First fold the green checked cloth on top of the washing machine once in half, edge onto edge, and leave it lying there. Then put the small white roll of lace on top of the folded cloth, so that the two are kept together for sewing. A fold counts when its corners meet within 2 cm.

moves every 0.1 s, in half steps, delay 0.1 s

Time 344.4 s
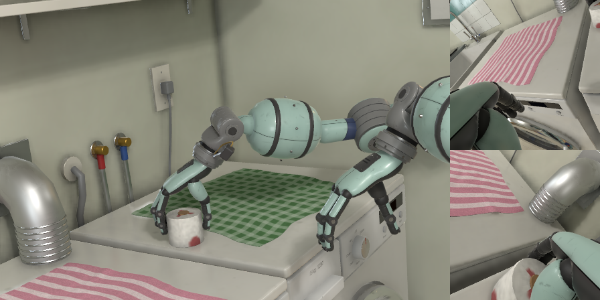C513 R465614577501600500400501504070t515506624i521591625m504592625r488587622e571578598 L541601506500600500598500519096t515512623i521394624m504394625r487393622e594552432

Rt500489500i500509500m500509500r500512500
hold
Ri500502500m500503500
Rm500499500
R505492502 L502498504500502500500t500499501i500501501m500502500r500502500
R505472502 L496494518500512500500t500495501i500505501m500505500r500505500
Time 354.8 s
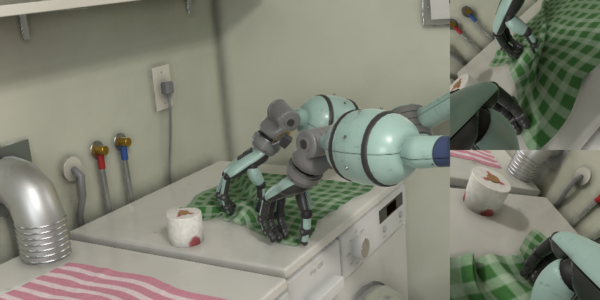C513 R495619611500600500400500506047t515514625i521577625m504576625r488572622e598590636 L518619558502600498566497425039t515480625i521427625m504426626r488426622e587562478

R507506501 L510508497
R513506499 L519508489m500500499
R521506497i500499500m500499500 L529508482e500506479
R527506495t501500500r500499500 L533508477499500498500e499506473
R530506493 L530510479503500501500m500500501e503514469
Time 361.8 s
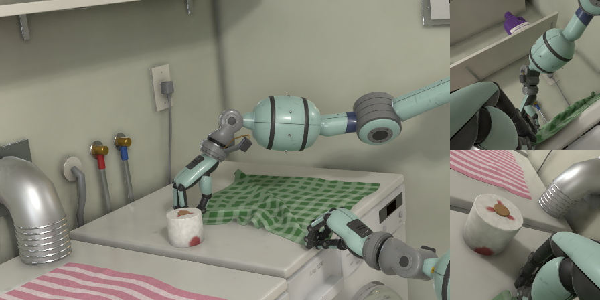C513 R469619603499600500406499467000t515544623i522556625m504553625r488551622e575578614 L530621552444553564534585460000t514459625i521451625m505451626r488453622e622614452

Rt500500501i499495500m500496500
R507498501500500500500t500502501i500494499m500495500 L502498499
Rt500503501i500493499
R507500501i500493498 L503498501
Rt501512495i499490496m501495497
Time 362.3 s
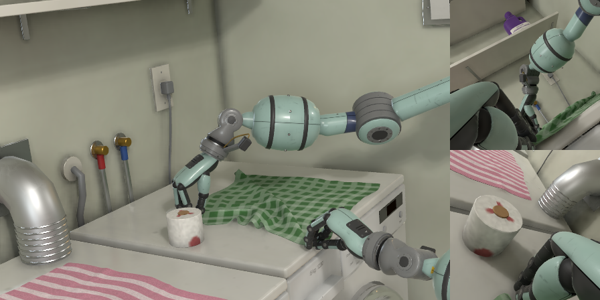C513 R469619603499600500406499467000t515543625i522553626m504549626r488547622e575578614 L529621552444553564535585460000t514459625i521451625m505451626r488453622e622614452

Rt503528488i498482492m501491495
Rt506540479i497476488m502487493
R508504502
R506508503500502500500t507537480
Rm503489494
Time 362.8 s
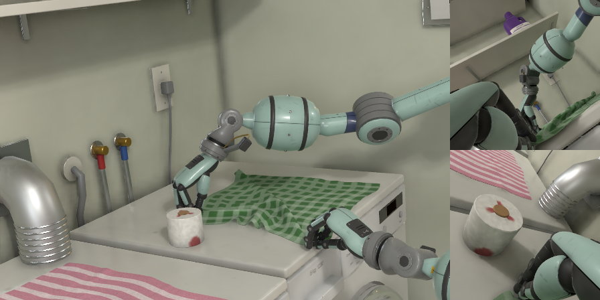C513 R469619603499600500406499467000t513548624i521550626m502547625r488547622e575578614 L530620552444553564535585460000t514459625i521451625m505451626r488453622e622614452

R507498505499502498500
R507484505
R506466503
R507458501m502489493
R508472498
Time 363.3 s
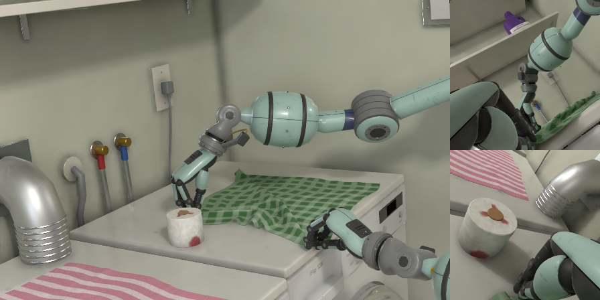C513 R469614604500600500405500467000t513548624i522550626m503547626r488547622e575576614 L529621552444553564535585460000t514459625i521451625m505451626r488453622e622614452

R509488500
hold
hold
Rt501495501i499500500m499503500r500504500
hold
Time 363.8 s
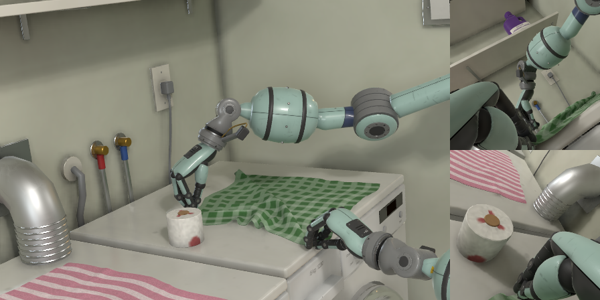C513 R469613604500600500405500468000t514548624i522551626m505547626r488547622e575575614 L529621552444553564535585460000t514459625i521451625m505451626r488453622e622614452

Rt500495500i500499500m499504500
Ri500499499
Rt500498499i501498499
Rt501502498i500498499m499500500
Rt501502499i500501500m500499500
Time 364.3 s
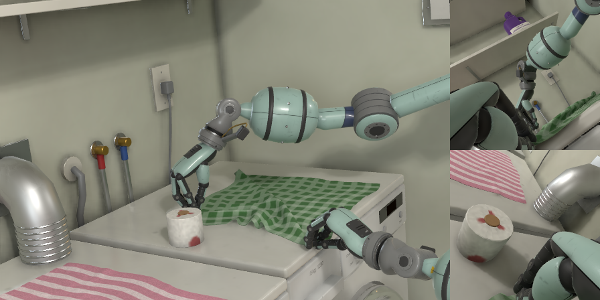C513 R469613604500600500405500468000t513541624i522549625m503551626r488551622e575575614 L529621552444553564535585460000t514459625i521451625m505451626r488453622e622614452

Rt501504499i500501501
hold
Rm500499499
Rt501504499m500498499
hold
Ri500498499
Rm501498499
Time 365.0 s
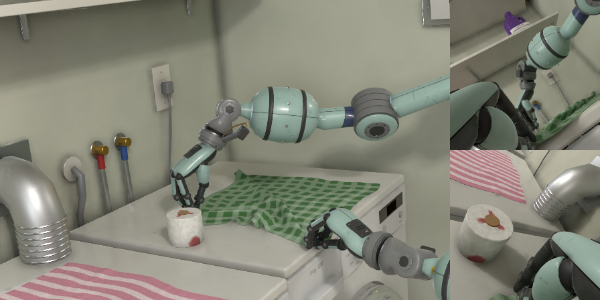C513 R469613604500600500405500468000t513543624i522551626m503551626r488551622e575575614 L530620552444553564535585460000t514459625i521451625m505451626r488453622e622614452

hold
Rt502504499
hold
R507492505500504500500t501500499i500501500m500501499r500503500
R507486512501510502500t501491500i500509501m500508500r500508500
R508480518501512502500t501482500i501515501m500514501r500512500
R509482520498512501500t501482501i500517501m500516500r500515500
R508486514498510501500i499512500r500512500
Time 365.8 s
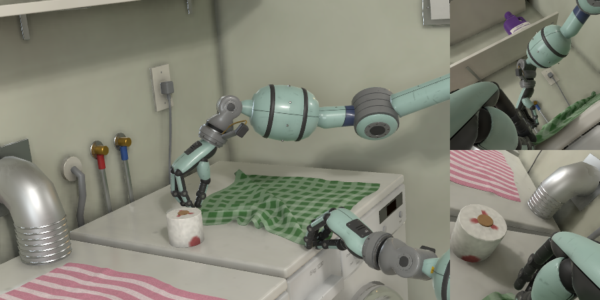C513 R469611606499600500404499473007t514536624i523558626m504558626r488558622e575575616 L530621552444553564535585460000t514459625i521451625m505451626r488453622e622614452

R506492506
Ri499501499m500502500
Ri499500499
hold
hold
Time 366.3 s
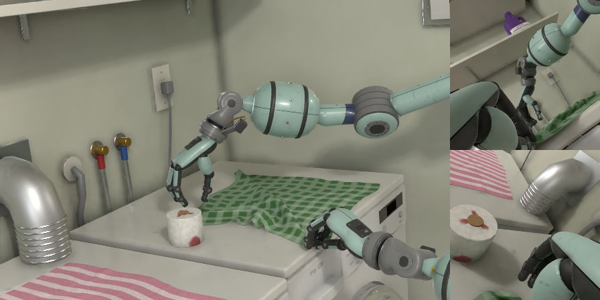C513 R469610608499600500403499477030t515524624i521569625m504569625r488570622e576575617 L530621552444553564535585460000t514459625i521451625m505451626r488453622e622614452

R507498501500500500500
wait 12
R506500494498486501500
R506504490498472501500
R507518487499466503500
R509532488499468503500
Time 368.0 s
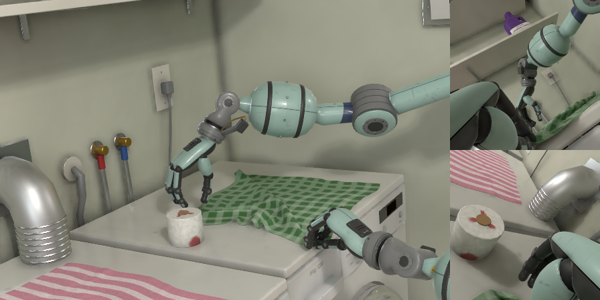C513 R469611607499600499407499464030t515524624i521569625m504569625r488570622e574573615 L530620552444553564535585460000t514459625i521451625m505451626r488453622e622614452

R511544492498480501500
R511544496
R514528497500500500500
R515508499
Rt501501500
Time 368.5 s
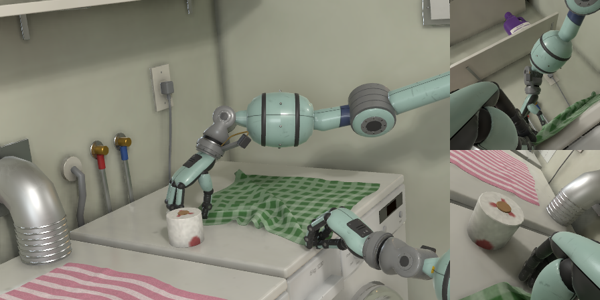C513 R469619605498600499412498453030t514524624i521569625m504569625r488570622e572572611 L530620552444553564534585460000t514459625i521451625m505451626r488453622e622614452

hold
Ri500499500m500498500r500498500
Rt501504500i500496500m500495500r500495500 L501500502
R514508501r500495500
R515508503i500495500m500495500r500495500
R517508502t501504500i500495500m500495500r500495500
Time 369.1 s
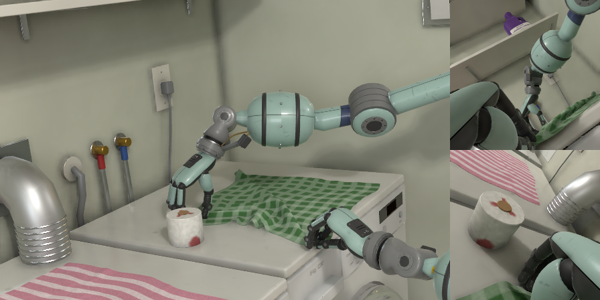C513 R469619606499600499412498453025t514525624i521566625m504564625r488565622e572572611 L530620552444553564534585460000t514459625i521451625m505451626r488453622e622614452

Ri500495500m500495500r500495500
R515508503t501503500i500495500m500495500r500494500
R515508503t501503501i500495500m500495500r500494500
Rt501504501i500495500m500495500r500494500
R515508503t500504501i500494500m500495500r500494500
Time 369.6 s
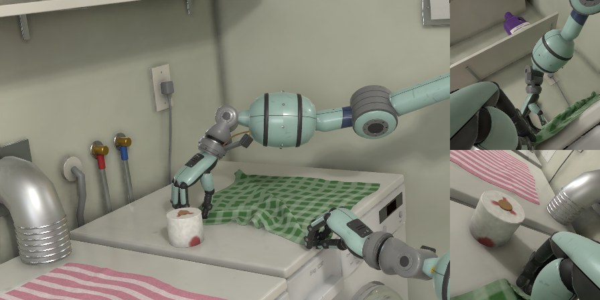C513 R470619606498600499412498453012t515530624i521558626m504556625r488556622e574574613 L530620552444553564534585460000t514459625i521451625m505451626r488453622e622614452

Rt500505500i500495500m500495500r500494500
R514510501t500506500i500494500m500494500r500494500
Rt500507500i500494500m500494500r500494500
Rt500507500i500494499m500495500
Rt500508499i500494498
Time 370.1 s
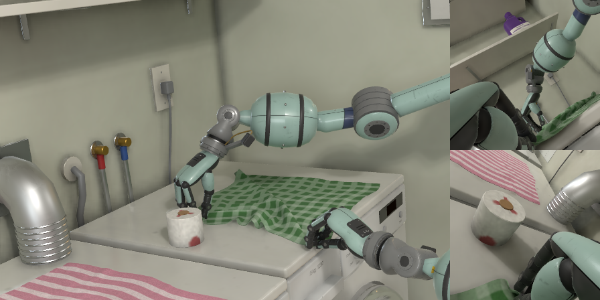C513 R471619607498600499412498453001t515534625i521552626m504549626r488548622e574575614 L530620552444553564534585460000t514459625i521451625m505451626r488453622e622614452

Rt501506498i500497499
R509510500t502520493i499490496m501494497
R509502500t504533486i498483492m501490494
R509492500t505541479i497478488m502488492
R510474501i497478489m502489493
R510458501t506537480
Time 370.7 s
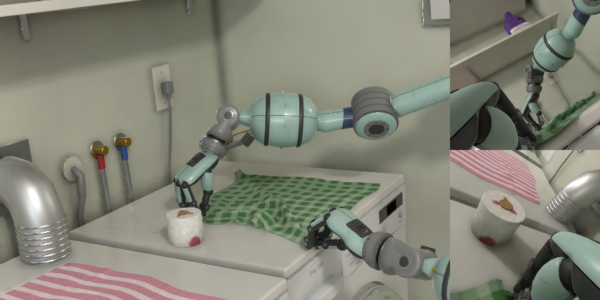C513 R470618606499600499412499453000t514539625i521549625m504542623r488547622e574575614 L529621552444553564535585460000t514459625i521451625m505451626r488453622e622614452

R512466500m501495497
R511484499
hold
hold
hold
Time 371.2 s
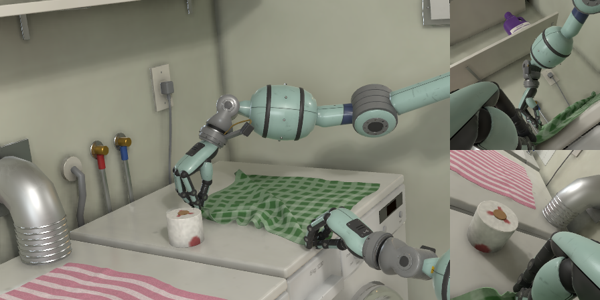C513 R471613607499600499412498453000t514541624i522550625m505542622r488547622e574574615 L530621552444553564535585460000t514459625i521451625m505451626r488453622e622614452

hold
R508494498499502503500 L503494501499500498500
R496486497499506510500 L496480502491496491500
R485476497498510517500 L490462503483490482500
R477466495498514522500 L487450505479490478500
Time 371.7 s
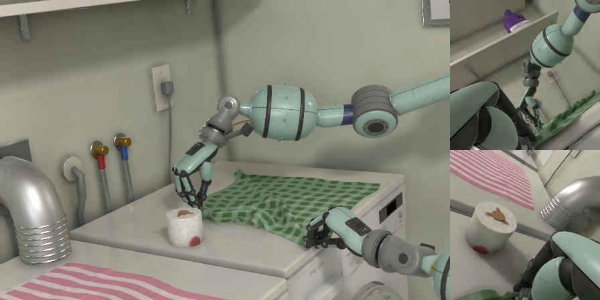C513 R470612606496600499411496455000t514541624i522550625m505542622r488547622e575574616 L529619552445556562537583458000t514459625i521451625m505451626r488453622e621613452

R472460495497516524500 L487448505476492477500
R470456496497516524500 L483442502473494476500m500512493
R469456494497514524500 L480438504475496475500
R467454493497514527500 L474430503476498477500
R466452491497516527500 L470424503476502481500
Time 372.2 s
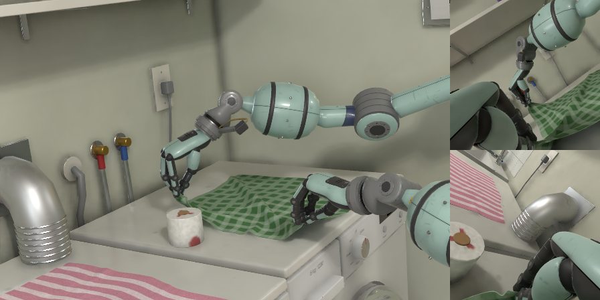C513 R460602605476597499409477467000t514541624i522550626m505542622r488547622e575576615 L524606552456578544556562446000t514458625i521451625m506451626r488453622e605597450

R467450493497516524500 L470424503476512486500
R466448491497514524500 L471428502479520491500
R466448491497514524500 L472436499481526494500
R467450491498514522500 L478444501483530498500t506464480
R468448492500512521500 L480450502487532501500
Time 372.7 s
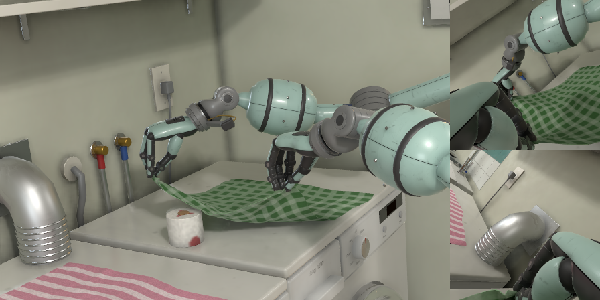C513 R448590603455589501412456479000t514541624i522550626m505542622r488547622e573574611 L516589552470590531555543428000t514458624i521451625m507450626r488453622e589567451

R472452490499510519500 L482456501489534504500
R480458493498508517500 L485458501490534503500
R487466493498506513500 L488462502493532504500
R498480496499504507500 L496478502495520503500
L503492501
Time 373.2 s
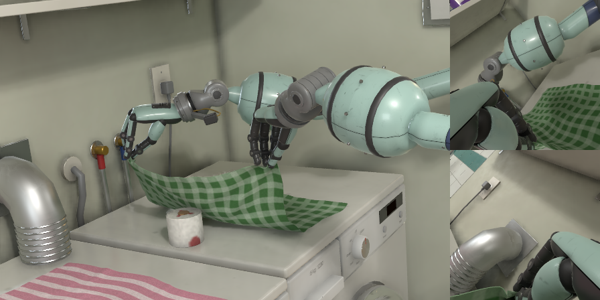C513 R438579602443582504419443487000t514541624i522550626m505542622r488547622e569567605 L510578552476593530530536412000t514458625i521451625m507450626r488453622e586555460

hold
L506496499500500500500
hold
hold
hold
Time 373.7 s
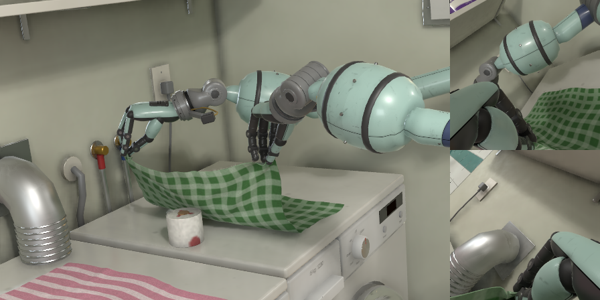C513 R437578602442581505419442488000t514541624i522550626m505542622r488547622e568567604 L510577552477593530527535410000t514458625i521451625m507450626r488453622e586555461

R513498499 L504500500
hold
hold
R515498499
hold
hold
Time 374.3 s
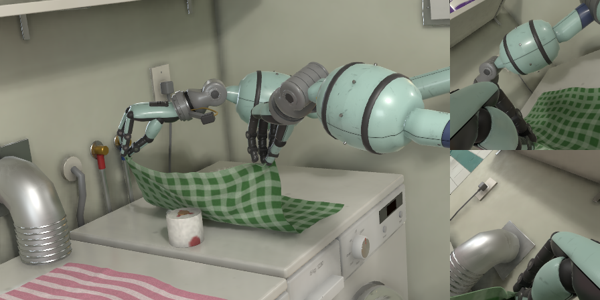C513 R437578602442581505419442488000t514541624i522550626m505542622r488547622e568567604 L510577552477593530527535410000t514458625i521451625m507450626r488453622e585555462

hold
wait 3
R523496517498500501500 L520498519499508510500
R535498535 L535498538496518523500e498500517
R545500553496500502500 L542500552495522528500e497496520
R547500561497498504500 L542500552493524529500e498492522
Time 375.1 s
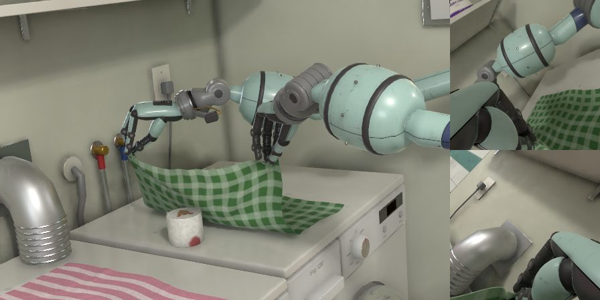C513 R440578605441581505419442488000t514541624i522550626m505542622r488547622e570570608 L513578556472591530519536409000t514458625i521451625m507450626r488453622e586555462

R548502563497496504500 L542504552493524529500e497490524
R546502564496496502500 L540504549494524531500e496488525
R546504564496498502500e522502540 L539506547495524528500e497492524
R545504566495498503500e521500539 L539506547495524528500e498500529
R544508567495496503500 L539508550495524528500e499514535
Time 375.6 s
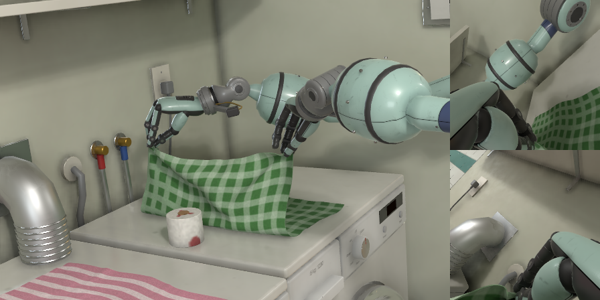C513 R451579621439580502421440487000t514541624i522550626m505542622r488547622e580577623 L521579570456583533489532406000t514458625i521451625m507450626r488453622e585549464

R543512565496496502500 L538512548493524529500
R539520563496496502500 L536516544493524529500
R538536557496496502500 L535524543494524531500
R534546554496498502500 L532532542496524530500
R531552549496498502500 L529540541495524528500
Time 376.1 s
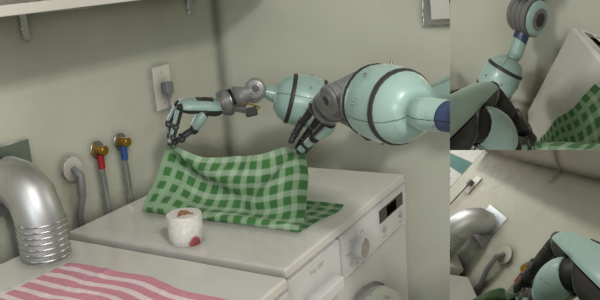C513 R460584638438578497423438487000t514541624i522550626m505542622r488547622e590580635 L529583582443572540462520410000t514458625i521451625m507450626r488453622e585551470

R530554547497498504500 L530550543495524528500
R530556543496498502500 L534558545493522529500
R529556541498498501500 L536564544493520524500e513554545
R528552535498498501500 L535564543495516521500e515552544
R524548528 L529558536497512515500e518552540
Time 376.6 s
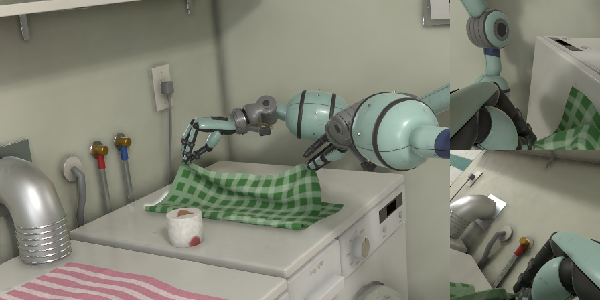C513 R466598650436577494424436486000t514541624i522550626m505542622r488547622e595585638 L536596594436559549441504419000t514458625i521451625m507450626r488453622e587562479

R519536522 L524546528497508511500e518546533
R513522511 L517528514498504505500e513532523
hold
R508496498
hold
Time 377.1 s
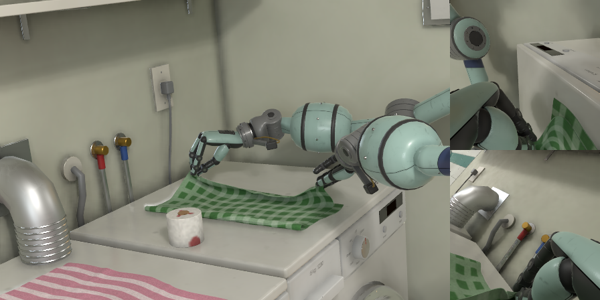C513 R469606655436577493425436486000t514541624i522550626m505542622r488547622e596587636 L540607601435555553435497424000t514458625i521450625m507451626r488453622e589569485

hold
hold
hold
R506496499 L504496498
hold
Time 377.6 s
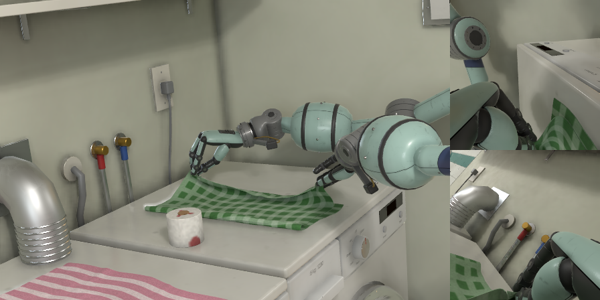C513 R469606655436577493425436486000t514541624i522550626m505542622r488547622e596587637 L540607600435555553435497424000t514458625i521450625m507451626r488453622e589569485

R505496497
hold
hold
hold
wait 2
R497480486 L502476483
